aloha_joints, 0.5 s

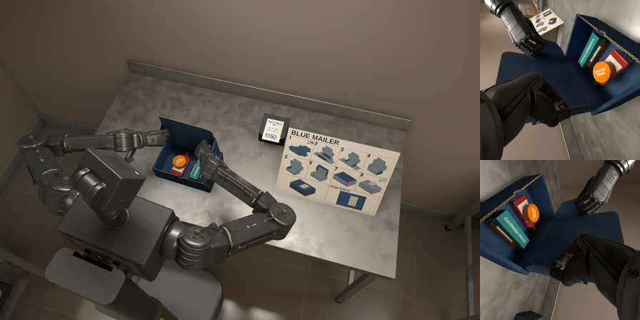R joints 56 42 -77 122 24 -54 -6, 503 -45 178, 67 -14 -73, 20 98 0, 0, tips 13 25 104, 17 33 102, 4 37 104, -10 49 100, -23 73 92. L joints 51 63 -73 128 27 -45 -6, 492 163 178, 65 20 -73, -30 95 0, 0, tips 13 -23 104, 17 -31 101, 3 -36 104, -10 -49 100, -23 -59 92. Torso joints 782. Base. Camera -162 -439 1444, 46 19 -87, 37 -93 0
[0.892, 1.096, -1.267, 2.241, 0.469, -0.782, -0.112, 0.00, 0.013, -0.023, 0.104, 0.017, -0.031, 0.101, 0.003, -0.036, 0.104, -0.010, -0.049, 0.100, -0.023, -0.059, 0.092, 0.981, 0.733, -1.343, 2.123, 0.424, -0.946, -0.101, 0.00, 0.013, 0.025, 0.104, 0.017, 0.033, 0.102, 0.004, 0.037, 0.104, -0.010, 0.049, 0.100, -0.023, 0.073, 0.092, 0.782, 0.000, 0.000, 0.000]

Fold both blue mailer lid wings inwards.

[0.428, 1.109, -1.205, 2.235, -0.479, -0.611, 0.177, 0.00, 0.017, -0.055, 0.089, 0.014, -0.017, 0.090, 0.005, -0.026, 0.097, -0.010, -0.048, 0.100, -0.023, -0.056, 0.092, 0.629, 0.789, -1.391, 2.148, -0.353, -0.762, 0.004, 0.00, 0.018, 0.057, 0.087, 0.014, 0.018, 0.092, 0.005, 0.026, 0.096, -0.010, 0.049, 0.100, -0.023, 0.073, 0.093, 0.782, 0.000, 0.000, 0.000]
